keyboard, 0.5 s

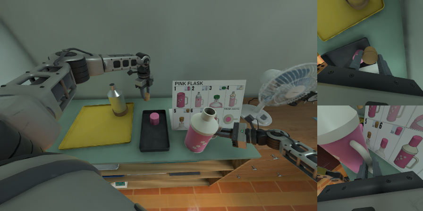R 294 466 305, -74 47 48, 54 0 84, 14. L -79 397 527, 0 100 -1, 53 0 85, 42. Base. Head 28 43. Camera 567, 0 68 73, 100 0 0

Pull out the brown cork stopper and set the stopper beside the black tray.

R> x14 L> a37 f95 w32 e5 x10
